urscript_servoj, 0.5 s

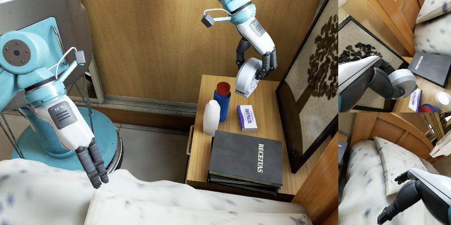R joints 77 8 -62 114 25 -115 71, 524 3 493, 0 0 -100, 100 0 0, 96, tips 15 -12 123, 21 106 124, 4 106 125. L joints 8 68 18 118 51 -75 37, 509 472 465, 0 0 -100, -96 -29 0, 34, tips 15 -19 125, 21 -68 125, 4 -69 126. Torso joints 118. Camera 878 -39 971, -56 37 -75, 58 82 -2
servoj([1.3388, 0.1398, -1.0803, 1.9893, 0.4301, -2.0083, 1.2355]) # right
rq_move(0) # right
set_thumb([0.015, -0.012, 0.123]) # right
set_index([0.021, 0.106, 0.124]) # right
set_middle([0.004, 0.106, 0.125]) # right
servoj([0.1312, 1.1905, 0.3179, 2.0625, 0.8970, -1.3132, 0.6427]) # left
rq_move(164) # left
set_thumb([0.015, -0.019, 0.125]) # left
set_index([0.021, -0.068, 0.125]) # left
set_middle([0.004, -0.069, 0.126]) # left
set_torso([0.118])

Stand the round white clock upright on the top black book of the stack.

servoj([1.3385, 0.1400, -1.0796, 1.9902, 0.4306, -2.0086, 1.2356]) # right
servoj([0.7361, 1.1197, -0.2480, 1.8321, 1.0262, -1.2277, 0.2889]) # left
rq_move(203) # left
set_thumb([0.017, -0.044, 0.119]) # left
set_index([0.020, -0.054, 0.121]) # left
set_middle([0.005, -0.059, 0.123]) # left
